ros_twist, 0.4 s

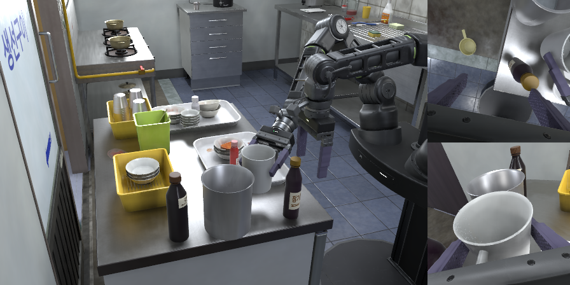R 649 56 139, 72 55 -42, 61 -79 0, 96. L 549 199 217, 0 0 -100, 0 -100 0, 110. Camera 1056 1050 777, -23 -86 -46, -96 27 -1

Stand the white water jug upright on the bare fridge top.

right_twist: {linear: {x: -0.005, y: 0.017, z: -0.061}, angular: {x: 0.00, y: 0.00, z: 0.05}}
right_gripper: {position: 0.088}
left_twist: {linear: {x: 0.000, y: 0.000, z: 0.000}, angular: {x: 0.00, y: 0.00, z: 0.00}}
left_gripper: {position: 0.110}
